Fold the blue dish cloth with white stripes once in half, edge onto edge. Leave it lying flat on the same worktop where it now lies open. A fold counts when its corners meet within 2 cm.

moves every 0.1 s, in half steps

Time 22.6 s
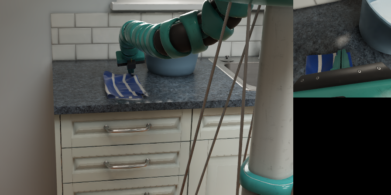C519 R489644746502574568599487511002e502587649

hold
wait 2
R503498497500500500526
hold
hold
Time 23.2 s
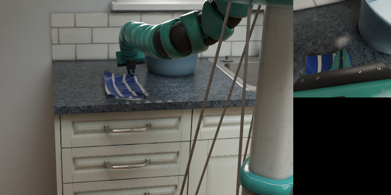C519 R489645746502573568599487510017e502587648

hold
R503492495
R516468485
R526446477
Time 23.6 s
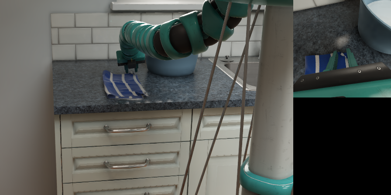C519 R490642745502573568599487510028e503586647

R526448475
R523466483498500501500
R520480486e526504496
R521478490497502503500e548524505
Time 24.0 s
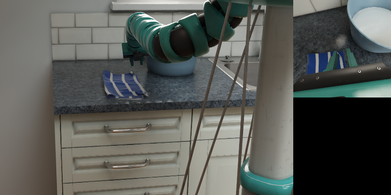C519 R495635741502574567599488511028e507583643

R515478487497500503500e565536511
R516482483e567532513
R517486479495498503500e567522513
R528482476492496506500e578510518
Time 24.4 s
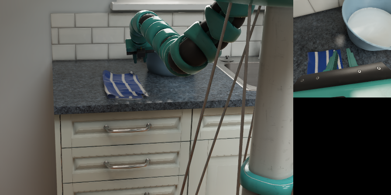C519 R498631738500576566599490511028e521589645

R538478470489496510500e592502519
R545478465485496511500e592494519
R547478464482494514500e592488519
R548480462479492518500e594488520
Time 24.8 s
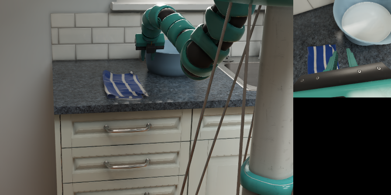C519 R507627732493581558599499514028e540588648

R539484466482494516500e574490515
R521488482e534494512
Re507500506
hold
